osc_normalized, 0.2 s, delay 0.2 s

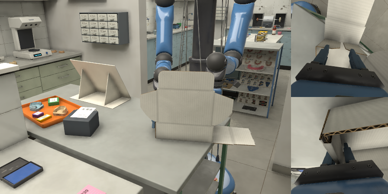R 634 -124 29, 41 1 -91, -10 99 -3, 29. L 588 98 89, 0 0 -100, 99 11 0, 64. Base. Camera 1575 103 526, -90 -27 -35, -28 96 -2

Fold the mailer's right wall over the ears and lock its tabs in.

[-0.012, -0.001, 0.011, 0.000, 0.000, 0.000, 0.38, 0.000, 0.000, 0.000, 0.000, 0.000, 0.000, -0.37, 0.000, 0.000, 0.000]
